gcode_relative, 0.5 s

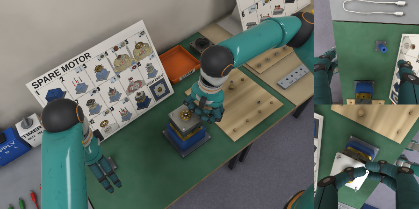R 486 -76 130, 9 6 -99, -97 -23 -10, 0, tips 0 -9 130, 12 6 129, -12 10 131. L 596 225 172, 0 0 -100, 97 -25 0, 126, tips 0 76 146, 12 -74 147, -12 -74 147. Base. Camera 277 262 778, 44 -36 -82, -75 -65 -11

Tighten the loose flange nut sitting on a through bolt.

T1 G91 G1 X-4.9 Y1.6 Z-0.5 A2.9 B4.2 C-48.2 S0.0
T2 G91 G1 X0.0 Y0.0 Z0.0 A0.0 B0.0 C0.0 S125.8
